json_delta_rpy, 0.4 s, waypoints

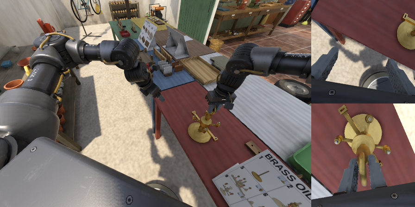R 568 -114 243, 0 0 -100, -42 91 0, 19. L 544 182 273, 42 -25 -87, -51 -86 0, 84. Base. Camera 124 28 711, 62 24 -75, 36 -93 0

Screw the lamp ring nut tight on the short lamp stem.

{"right": {"position": {"x": 0.2, "y": 1.0, "z": -0.6}, "rotation": {"roll": -0.3, "pitch": -0.2, "yaw": 54.7}, "grip": 0.61}, "left": {"position": {"x": -0.4, "y": -0.3, "z": 0.2}}}
